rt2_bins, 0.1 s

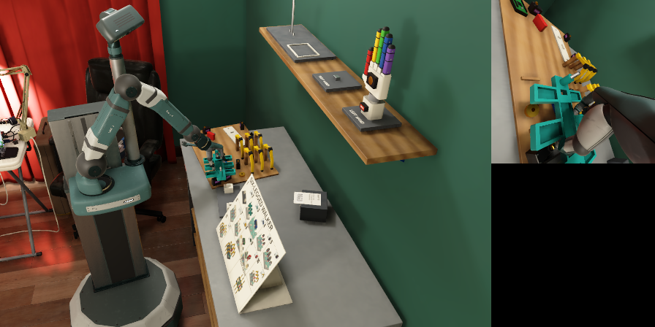R -4 541 96, 25 12 -96, -46 89 -1, 32, tips 16 14 124, 15 78 125, 6 45 62. Base. Camera 1545 45 1258, -75 31 -58, 37 93 0

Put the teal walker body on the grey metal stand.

0 128 128 128 128 128 128 209 128 128 128 128 128 128 128 128 128 150 128 129
